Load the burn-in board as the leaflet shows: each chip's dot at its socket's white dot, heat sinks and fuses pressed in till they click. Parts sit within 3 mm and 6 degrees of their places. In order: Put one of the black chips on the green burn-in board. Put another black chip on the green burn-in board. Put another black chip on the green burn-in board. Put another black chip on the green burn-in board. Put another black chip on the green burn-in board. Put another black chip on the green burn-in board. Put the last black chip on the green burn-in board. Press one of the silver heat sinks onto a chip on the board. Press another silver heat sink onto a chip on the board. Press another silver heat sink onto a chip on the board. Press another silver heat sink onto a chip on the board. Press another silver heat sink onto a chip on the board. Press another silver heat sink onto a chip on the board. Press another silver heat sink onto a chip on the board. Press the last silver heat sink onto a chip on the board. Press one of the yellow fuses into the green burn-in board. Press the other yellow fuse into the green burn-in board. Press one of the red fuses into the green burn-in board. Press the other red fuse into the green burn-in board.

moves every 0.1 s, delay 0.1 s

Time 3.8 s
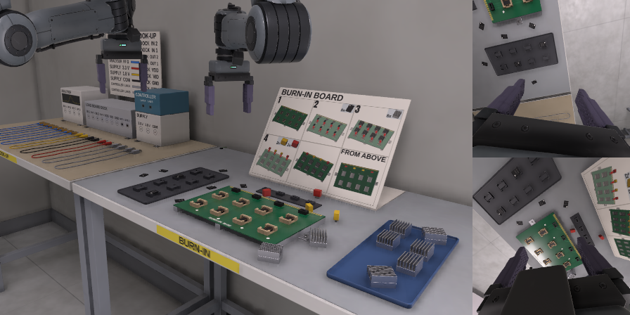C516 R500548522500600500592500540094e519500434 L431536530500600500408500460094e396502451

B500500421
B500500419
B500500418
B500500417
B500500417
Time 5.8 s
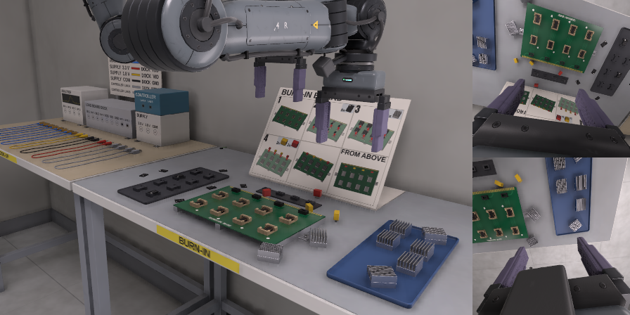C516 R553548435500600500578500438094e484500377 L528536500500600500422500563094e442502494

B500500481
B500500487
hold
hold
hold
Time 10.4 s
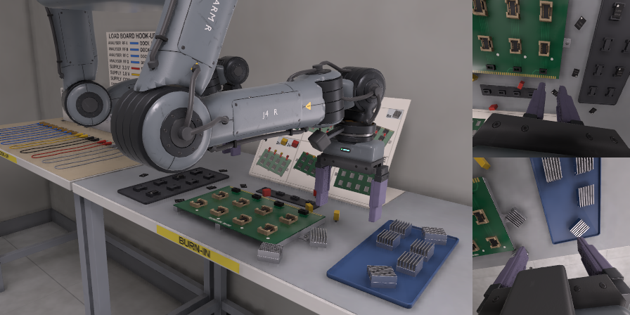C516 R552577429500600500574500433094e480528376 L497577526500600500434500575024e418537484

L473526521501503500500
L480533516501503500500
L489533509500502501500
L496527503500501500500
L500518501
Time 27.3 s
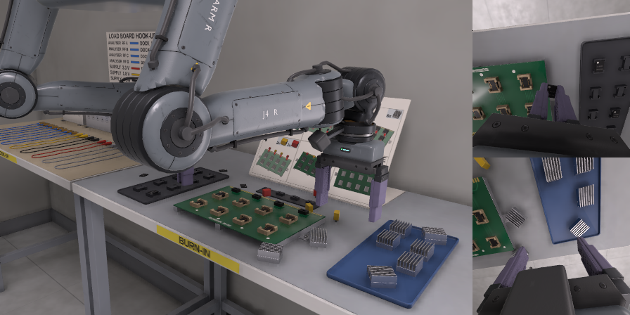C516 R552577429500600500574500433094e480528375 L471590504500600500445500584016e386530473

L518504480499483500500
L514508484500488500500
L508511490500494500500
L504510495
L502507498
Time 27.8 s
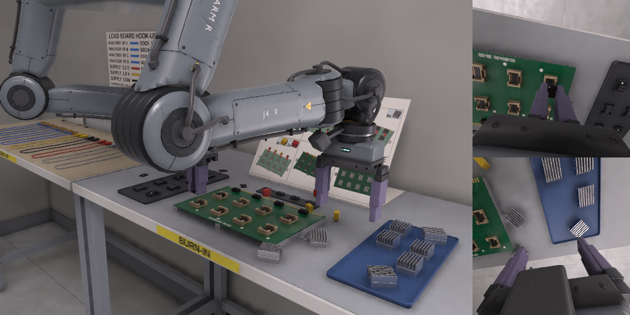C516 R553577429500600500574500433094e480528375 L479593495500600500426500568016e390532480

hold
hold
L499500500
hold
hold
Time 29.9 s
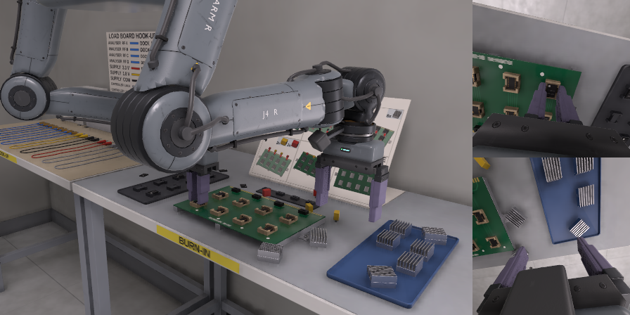C516 R552577429500600500574500433094e480528375 L479598494500600500426500567028e390533481

hold
hold
L500497500
L499493501
L496487503
L491483507500500500496
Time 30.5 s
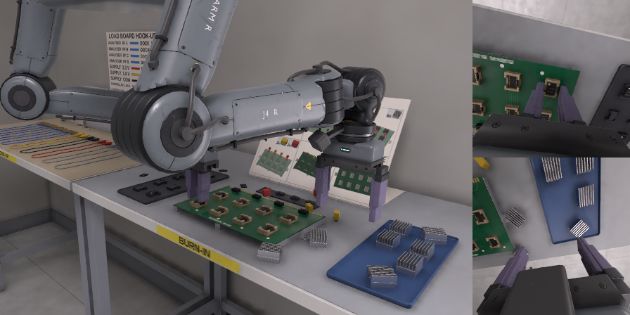C516 R553577429500600500574500433094e480528375 L479596495500600500426500567028e390533481

L481486513
L472492520
L468497522
L468499523500500500497
L468500523
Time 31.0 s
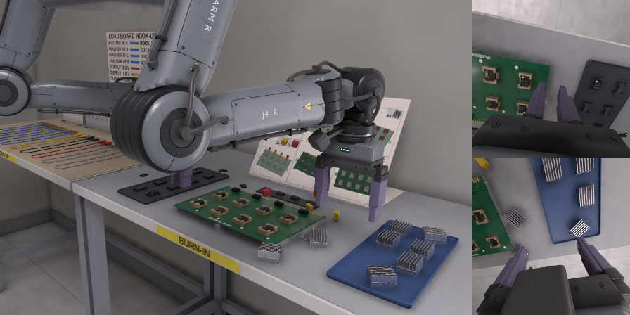C516 R552577429500600500574500433094e480528376 L466591504500600500426500567021e383529473

L468501523
L468502523
L469504523
L476510517
L485514510
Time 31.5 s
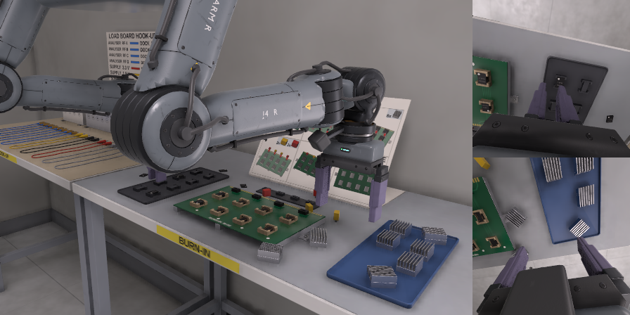C516 R552577429500600500574500433094e480528376 L449592516500600500426501567021e385525454

L494513505
L499509502
L500504501
hold
hold
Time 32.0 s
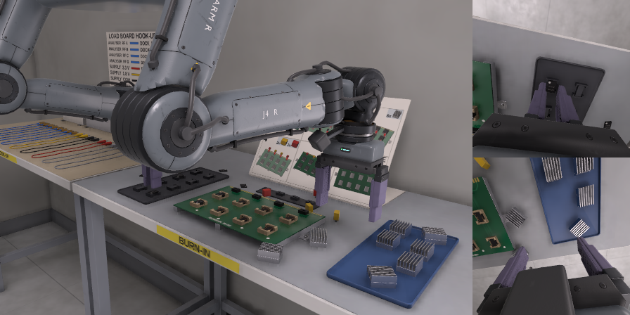C516 R552577429500600500574500433094e480528375 L447597518500600500426500567021e388525451

L500503500
L500505500
L500506500500501500500
L500506500
L501506500
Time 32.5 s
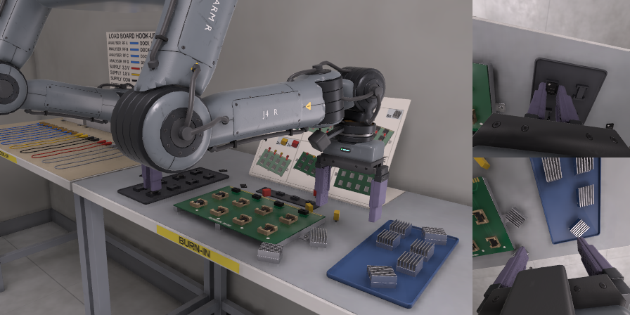C516 R552577429500600500574500433094e480528375 L446599518500600500426500568021e388525451

L501506501
L500504501
L500502500
hold
hold
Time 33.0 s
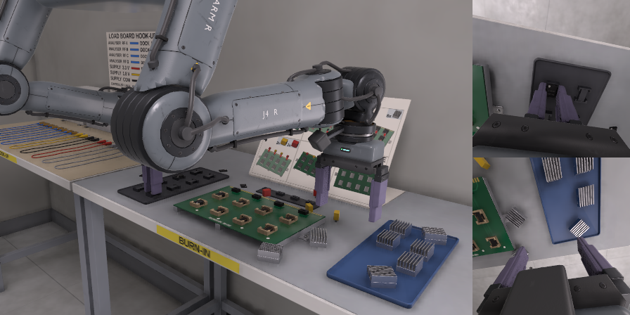C516 R552577429500600500574500433094e480528375 L447601518500600500426500568021e388526452

hold
hold
hold
L500501500500500500496
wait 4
L500501500500500500496
hold
L500501500500500500496
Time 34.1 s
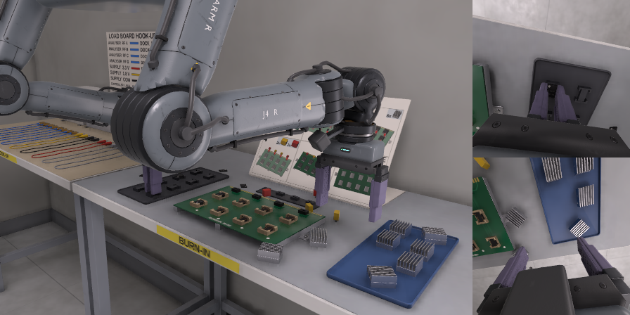C516 R552577429500600500574500433094e480528375 L447601518500600500426500568017e388526452

hold
hold
L499497499
L499493499
L500487499
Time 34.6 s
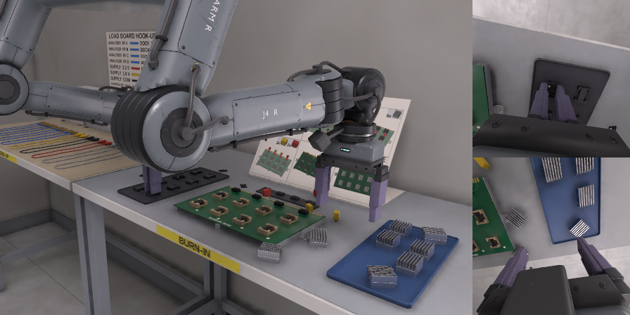C516 R553577429500600500574500433094e480528375 L446600518500600500426500568016e388525452

L503481498
L510478493
L518479487
L525487482
L528495479
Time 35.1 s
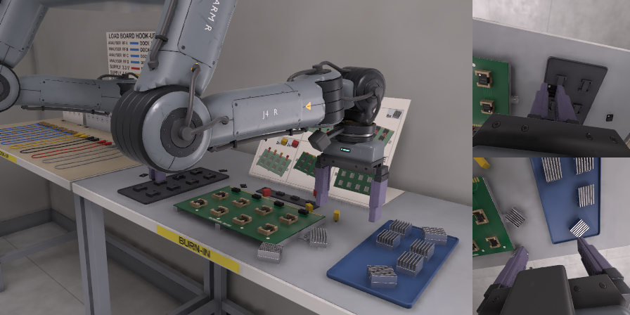C516 R552577429500600500574500433094e480528375 L452590514500600501426499568016e383525456

L529499477
L530500477
L530500477
L530500478
L530501478
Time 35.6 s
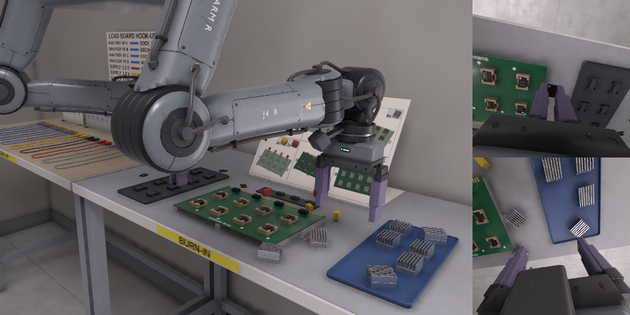C516 R552577429500600500574500433094e480528375 L468590501500600501426499568016e381528473

L531501478
L530500477
L529500477
L529501478
L529502479
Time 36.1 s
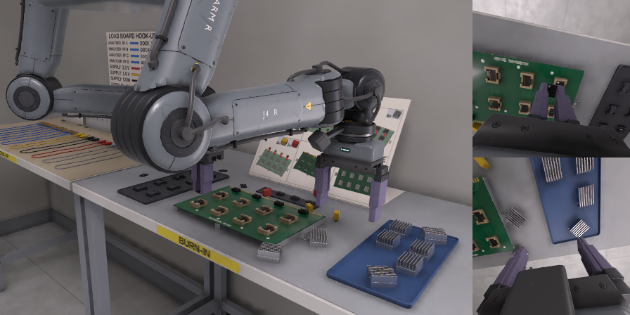C516 R552577429500600500574500433094e480528375 L484590489500600500426499568016e392533484

L523506484
L515510489
L507510494
L502508498
hold
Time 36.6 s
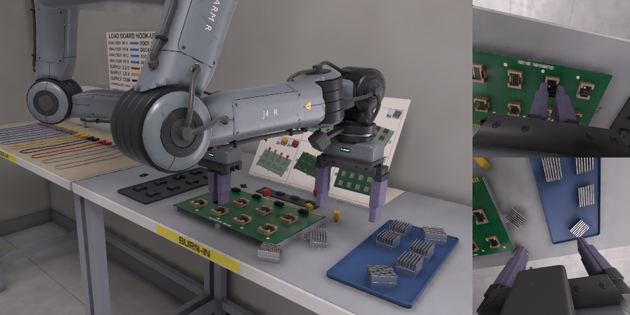C516 R553577429500600500574500433094e480528375 L493594482500600500426500568016e402535485

hold
hold
hold
L500502500
L500504500
L501505500499500500500
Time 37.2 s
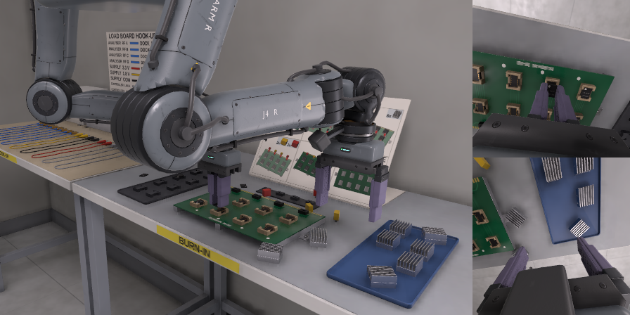C516 R552577429500600500574500433094e480528375 L493595482500600500426500568016e402535485

L501505501
L500504500
L499503500
L499503500
L500502500
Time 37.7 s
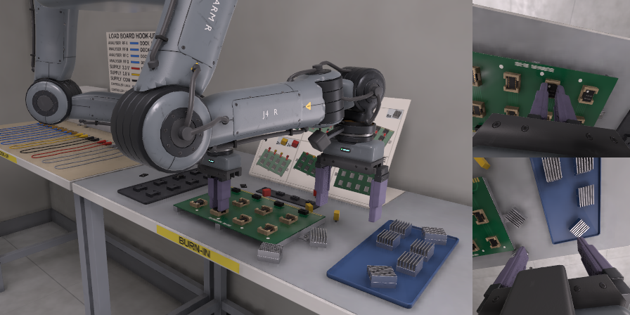C516 R552577429500600500574500433094e480528375 L493598482500600499426500568016e402535484

hold
hold
L500500500500500500515
L500500500500500500512
hold
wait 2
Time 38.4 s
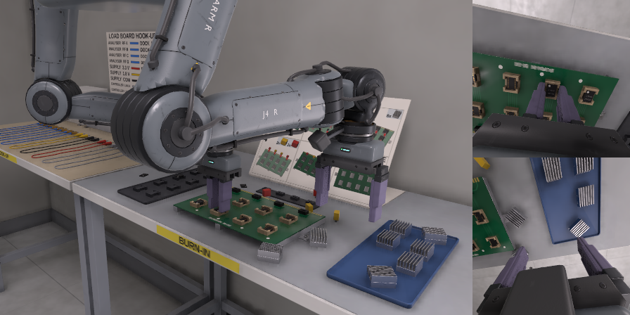C516 R552577429500600500574500433094e480528375 L493598482500600499426500568029e402535484

hold
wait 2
L500497500
L500492501
L498485504
L495481509500500500496
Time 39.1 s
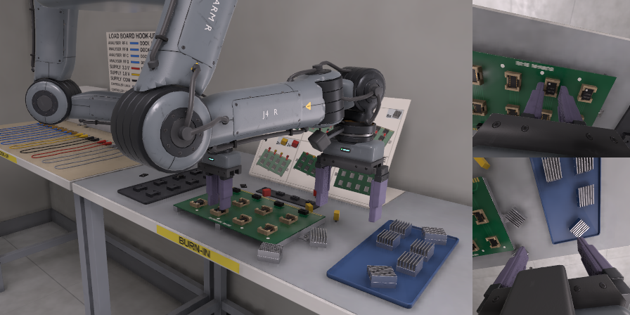C516 R553577429500600500574500433094e480528375 L493595483500600499426500568028e402535484

L490484520
L485490531
L482496537
L481499538501500500497
L482500538
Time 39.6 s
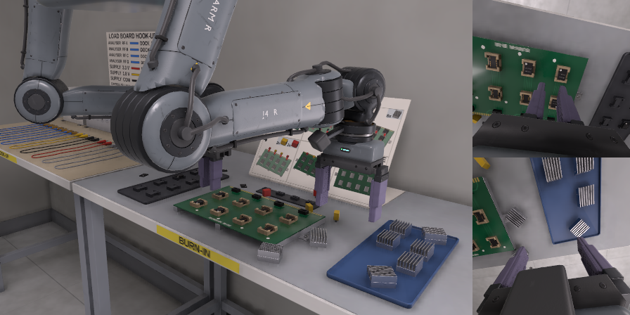C516 R552577429500600500574500433094e480528376 L486589497500600499426501568021e397534481

L482500538
L482500539
L481500539
L481500539
L481500538
